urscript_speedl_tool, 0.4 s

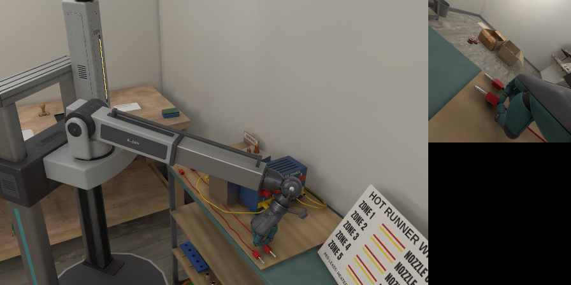R 184 1020 1114, 0 100 0, -86 0 -50, 0, tips 14 42 104, 20 51 102, 7 32 70, -8 28 64, -17 31 56. Base. Camera 1884, 1 48 88, 100 -1 0

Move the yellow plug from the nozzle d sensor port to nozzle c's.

speedl(in_tool([-0.005, 0.000, 0.002, 0.00, 0.00, 0.00]), a=5)
rq_move(255)
set_thumb([0.000, 0.000, 0.000])
set_index([0.000, -0.003, 0.001])
set_middle([0.000, 0.000, 0.000])
set_ring([0.000, 0.000, 0.000])
set_little([0.000, 0.000, 0.000])
set_base([0.000, 0.000, 0.000])
